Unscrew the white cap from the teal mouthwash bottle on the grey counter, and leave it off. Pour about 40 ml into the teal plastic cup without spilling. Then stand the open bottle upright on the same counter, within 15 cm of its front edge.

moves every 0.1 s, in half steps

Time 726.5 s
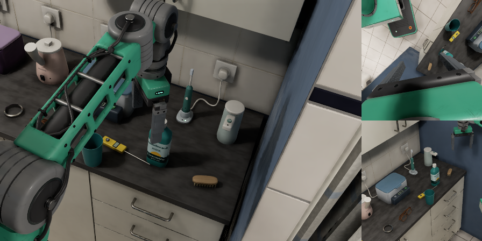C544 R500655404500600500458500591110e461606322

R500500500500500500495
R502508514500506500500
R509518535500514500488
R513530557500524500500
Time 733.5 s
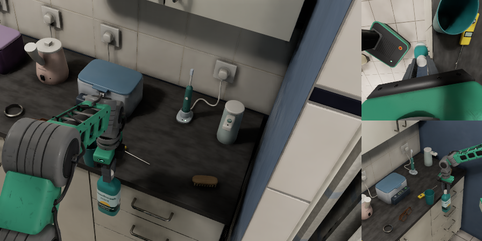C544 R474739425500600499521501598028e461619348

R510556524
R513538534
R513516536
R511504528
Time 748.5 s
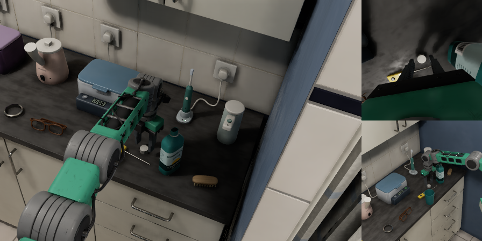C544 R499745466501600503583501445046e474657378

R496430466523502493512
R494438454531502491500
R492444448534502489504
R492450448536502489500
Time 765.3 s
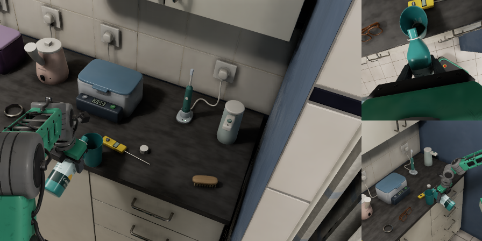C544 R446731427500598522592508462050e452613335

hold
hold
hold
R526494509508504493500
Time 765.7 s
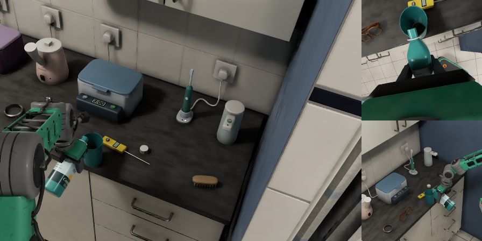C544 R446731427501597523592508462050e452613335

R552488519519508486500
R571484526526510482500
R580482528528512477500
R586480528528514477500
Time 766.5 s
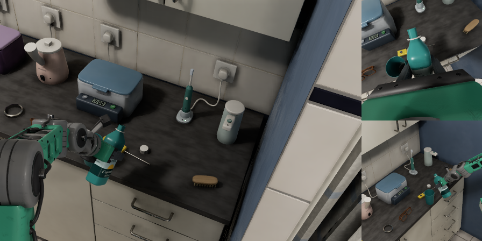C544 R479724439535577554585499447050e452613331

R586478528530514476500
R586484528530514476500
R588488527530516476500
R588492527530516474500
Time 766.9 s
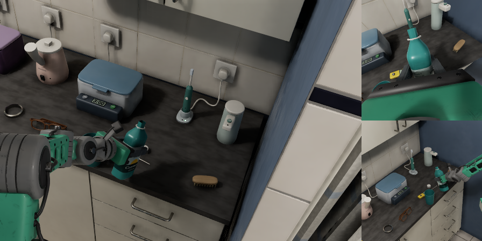C544 R494722444550559563579497439050e453617338

R588492527530516474500
R590494527530516474500
R587496525528516475500
R585496524528514475500
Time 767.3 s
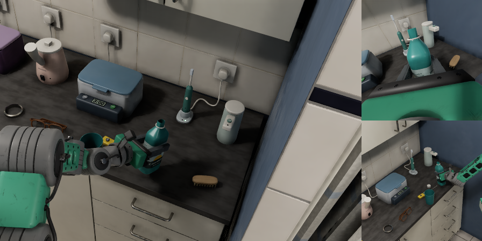C544 R512721450566536566572497430050e454627351

R578498522526514477500
R565516515524512482500
R548530512519508486500
R525538505510504491500
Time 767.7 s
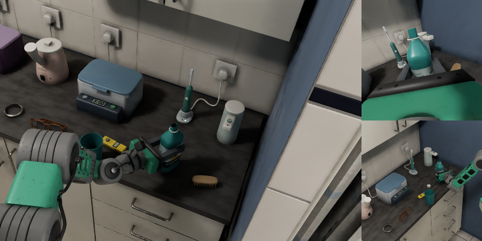C544 R527725454575515565565500424050e457642364

R509532501
R499520498
R499508498
hold
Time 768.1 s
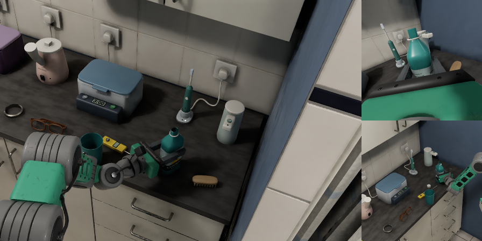C544 R527728454575514564565500424050e457648367

hold
R500502500500500500536
hold
hold
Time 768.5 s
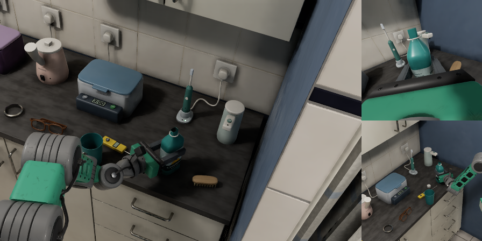C544 R527728454575514564565500424052e457648367

hold
hold
hold
hold
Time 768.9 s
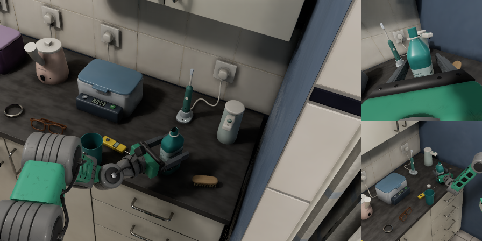C544 R527728454575514564565500424084e457648367

hold
R489496491
R469490474
R451480457497500503500
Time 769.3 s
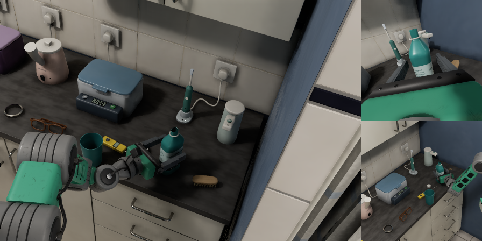C544 R523727451575514565565500424086e455647366

R442470449492500509500
R448462453486502517500
R460458464481502525500
R471458473477502528500
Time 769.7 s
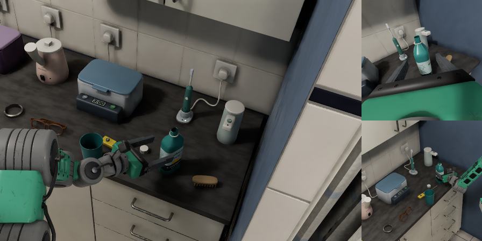C544 R513719442572530562565501424086e451631354

R476460478477500526500
R480466481480500523500
R483472484483500520500
R486482490488500514500
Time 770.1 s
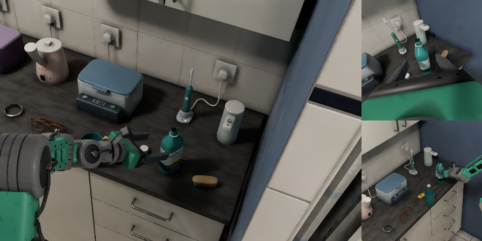C544 R509713438567548557565500424086e453618339

R492490496
hold
hold
hold
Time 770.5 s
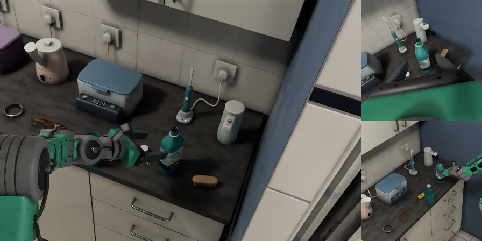C544 R508712438566550556565500424086e453616337

hold
hold
hold
hold
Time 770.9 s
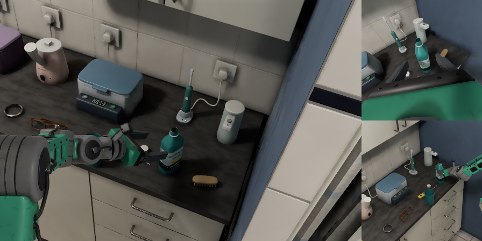C544 R508712438566550556565500424086e453616337

hold
hold
hold
hold
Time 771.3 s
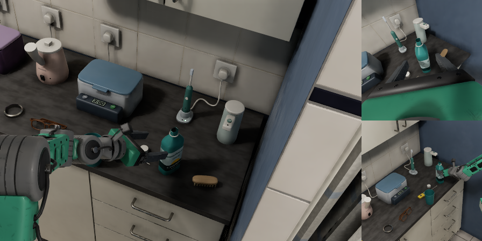C544 R508712438566550556565500424086e453616337

hold
hold
hold
hold
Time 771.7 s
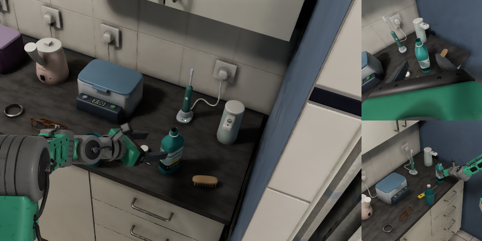C544 R508712438566550556565500424086e453616337

done
